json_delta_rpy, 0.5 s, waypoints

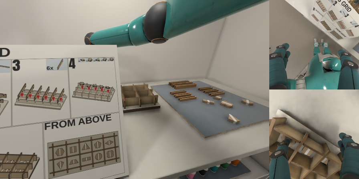R 631 -276 45, 0 0 -100, 6 -100 0, 126, tips 0 -75 145, 12 74 147, -12 74 147. L 338 154 454, 0 0 -100, 0 -100 0, 126, tips 0 75 145, 12 -74 147, -12 -74 147. Base. Head -46 25. Camera 171 -66 264, 63 -65 -42, -72 -70 0

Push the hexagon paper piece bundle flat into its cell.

{"right": {"position": {"x": 0.1, "y": -0.2, "z": 18.4}, "rotation": {"roll": -0.1, "pitch": 0.0, "yaw": 0.0}, "thumb": {"thumb_x": 0.0, "thumb_y": 0.8, "thumb_z": 0.0}, "index": {"index_x": 0.0, "index_y": 0.4, "index_z": 0.5}, "middle": {"middle_x": 0.0, "middle_y": -0.3, "middle_z": 0.3}}, "left": {"position": {"x": 0.0, "y": 0.0, "z": 0.1}}, "head": {"pan": 0.1, "tilt": 0.0}}
